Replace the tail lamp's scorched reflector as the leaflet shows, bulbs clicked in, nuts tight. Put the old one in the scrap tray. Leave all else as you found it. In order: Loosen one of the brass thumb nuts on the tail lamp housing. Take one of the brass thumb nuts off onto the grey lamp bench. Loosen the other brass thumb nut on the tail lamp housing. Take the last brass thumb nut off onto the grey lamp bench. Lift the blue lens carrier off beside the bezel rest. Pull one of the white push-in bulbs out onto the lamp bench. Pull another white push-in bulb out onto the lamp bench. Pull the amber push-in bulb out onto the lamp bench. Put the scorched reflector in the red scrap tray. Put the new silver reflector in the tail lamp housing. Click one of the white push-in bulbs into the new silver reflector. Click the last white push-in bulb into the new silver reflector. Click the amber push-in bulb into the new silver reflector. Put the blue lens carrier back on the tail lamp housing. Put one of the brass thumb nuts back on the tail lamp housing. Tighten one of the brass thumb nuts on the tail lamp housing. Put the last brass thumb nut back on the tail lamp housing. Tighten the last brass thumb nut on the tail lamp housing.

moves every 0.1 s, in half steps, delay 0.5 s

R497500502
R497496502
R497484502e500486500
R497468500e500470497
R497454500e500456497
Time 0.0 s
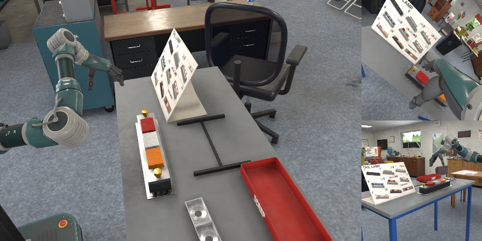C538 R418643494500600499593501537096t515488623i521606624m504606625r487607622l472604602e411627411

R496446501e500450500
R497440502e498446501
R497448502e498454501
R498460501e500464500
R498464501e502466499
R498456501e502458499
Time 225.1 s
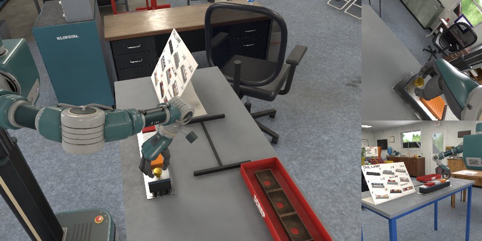C538 R470683419499600500414500449027t515526625i524568625m506568625r490540566l479539560e436606384

Rt503526491i499490496m500490495r500500497l500500497
Rt504535486i498484494m499483493
R497498502t502524492i498488497m499488496r500500497l501500497
Rt502522493i498489497r500500497l501501497
R497498502500514500500m500489496
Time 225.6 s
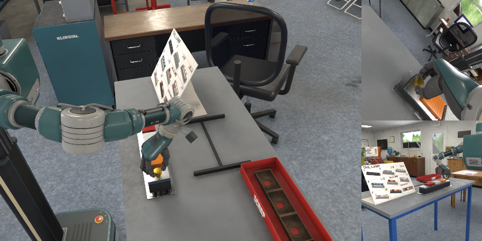C538 R470683419500600500414500449026t515525625i524566626m506567625r490540566l479539560e436606383

R497500502500554500500r500500497l500500498
R496500501500596500500l500500498e488518472
R497500500500618500500r500501497l500500498
R497500500500622500500t502525490i498488496m500488495l500501498e470510443
R497500500500622497500t503528488i498486495m500487494r500501498
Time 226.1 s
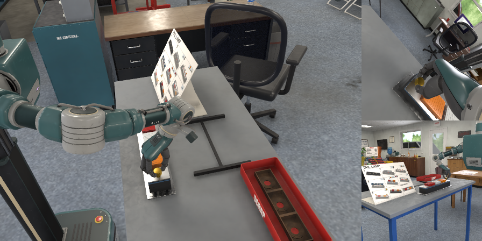C538 R470683419500600500414500450020t515530624i524564625m505565625r490540561l479540555e436606383

R496500501500620497500t504531486i497485494m500485493r500501498l500501499
R496500501502620499500i497484494l500501499e439500416
R496500501502622499500t504531487r499501499
R496500501500622500500r499501499e424490419
R497500500500618497500
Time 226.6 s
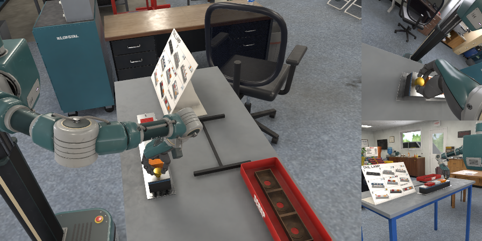C538 R470683419500600500409500542019t515530624i524564625m506565625r490541558l479540552e429609372

R497500500500606497500
R497502500500596497500e448472464
R498502501499584498500
R498502501499572498500
R498502501499562498500
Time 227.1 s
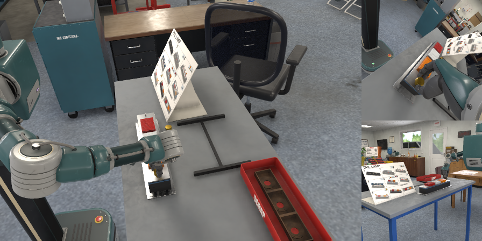C538 R469683419499600500480500598019t515530624i524564625m506565624r490542556l478541551e412608352

R497502500499558498500e484490492
R497502500499558498500e487510492
R498502501499562498500e488528489
R498502501499566498500
R498500501499566498500
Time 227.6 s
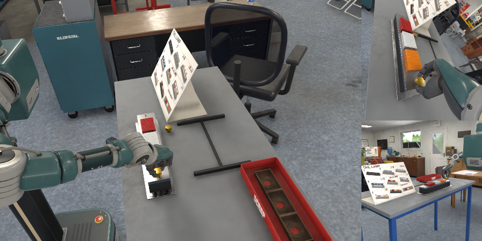C538 R469683419499600500552500585019t515531624i524564625m506565624r490542556l478541551e404601346

R498500501500576500500
R498500501500590500500
R500500503499604498500t503530488i497485495m499486494r500501500
R500500503499614498500t503531487i497484495m499485494
R501500502500620500500e585512572
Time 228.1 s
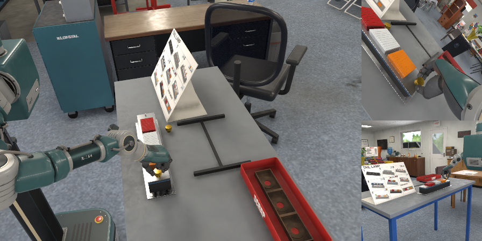C538 R469683419500600500588500548019t515530624i524564625m506565624r490542556l478541551e402605345

R501500502500622500500i498484494
R501500502498622501500e576514584
R500500503498622501500
R498500501498622501500e552514574
R498502501500622503500e546486573
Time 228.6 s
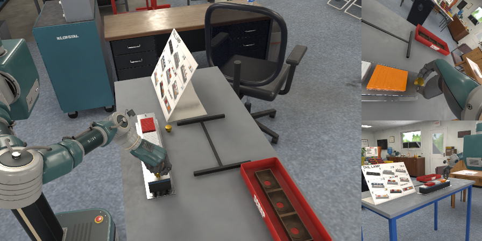C538 R469683419500600501594500467019t515530624i523564625m505564624r490543556l478541551e416609356

R498500501500604503500e538464561
R497500502498562501500
R497500502
hold
hold
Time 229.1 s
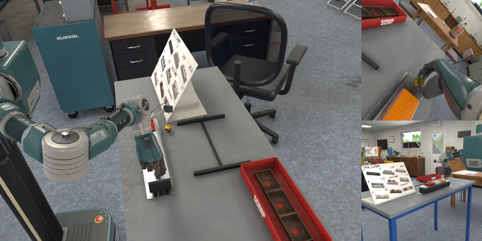C538 R470683419501600500519500402019t514530624i524563625m505564624r490543556l478541551e431612375

R497498502t502520493i498491497m500491496
R497498502502492499500t500503499i500498499m500498499
R497498502502454499500t500499500i500501500m500501500e494460492
R497498502500412500500t500498500i500501500m500501500
R497496502498386501500t500498500i500502500m500502500
